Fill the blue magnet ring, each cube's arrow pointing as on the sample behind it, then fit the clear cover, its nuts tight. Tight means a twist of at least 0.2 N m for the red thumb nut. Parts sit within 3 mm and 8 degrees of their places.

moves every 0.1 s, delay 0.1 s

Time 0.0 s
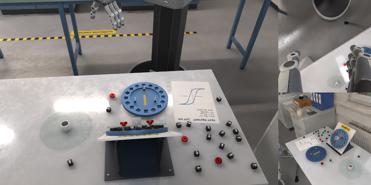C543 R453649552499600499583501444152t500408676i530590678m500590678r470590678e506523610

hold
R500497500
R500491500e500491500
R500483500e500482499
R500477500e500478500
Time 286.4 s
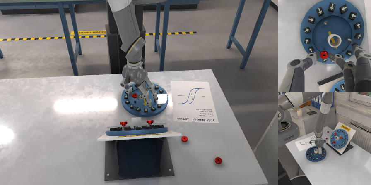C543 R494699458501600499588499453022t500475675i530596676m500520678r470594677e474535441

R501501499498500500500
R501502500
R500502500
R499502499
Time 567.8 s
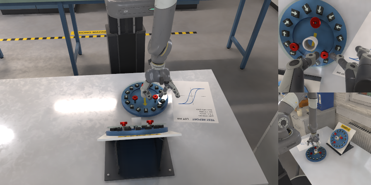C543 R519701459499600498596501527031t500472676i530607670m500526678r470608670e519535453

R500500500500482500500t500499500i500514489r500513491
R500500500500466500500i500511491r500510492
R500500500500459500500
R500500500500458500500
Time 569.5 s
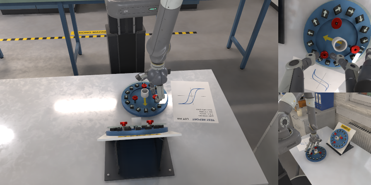C543 R519701457502600499469501595032t500471676i530625657m500526678r470625657e530535458

Rt500501500m500499500
Rt500505498i500497502m500492497r500497502
Rt500512496i500493506m500482493r500493506
R500500500500503500500t500517493i500493506m500475489r500493506
R500500500500518500500i500492506m500476490r500492506
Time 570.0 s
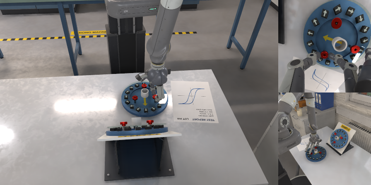C543 R519701457502600499469501595022t500475675i530622659m500521677r470622659e530536458

R499499500500534500500t500517494i500492506m500475490r500492506
R499499500500540500500i500492506m500476490r500492506
R499499500501542500500t500516494i500492505r500492505
R499499500501542500500i500492505m500477490r500492505
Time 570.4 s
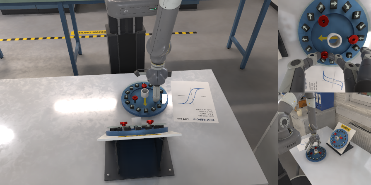C543 R518701458502600498511502599020t500477675i530613666m500520677r470613666e527535457

R499500500500542500500t500515495i500492505m500478491r500492505
R499500500500542500500i500492505r500492505
R500500500500541500500t500514495i500492504m500479492r500492504
R500500499500541500500i500494503r500494503
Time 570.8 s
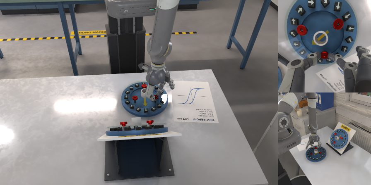C543 R518702458500600498569501572020t500476675i530603672m500520677r470603672e522535455

R499500499500539500500i500495502m500480492r500495502
R500500500500524500500t500513495i500496502r500496502
hold
Rt500513496m500481493
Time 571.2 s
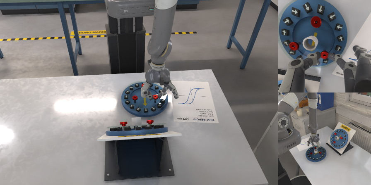C543 R519702458499600498596501527020t500477675i530596676m500520677r470596676e520535453

hold
Rt500509497m500485495
Rt500503499m500495499
Rt500499500m500501500
Rt500498500m500502500
Rt500497500m500503500
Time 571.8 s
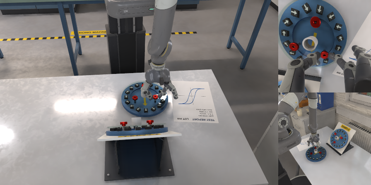C543 R519701458499600498596501527024t500475675i530594677m500522678r470595677e520535453

Rt500497500
Rm500502500
Ri500510495m500502500r500510495
Rt500499500i500517491m500503500r500517491
Rt500499500i500521487r500517490
R499500500500497500500t500499500i500519487r500516489
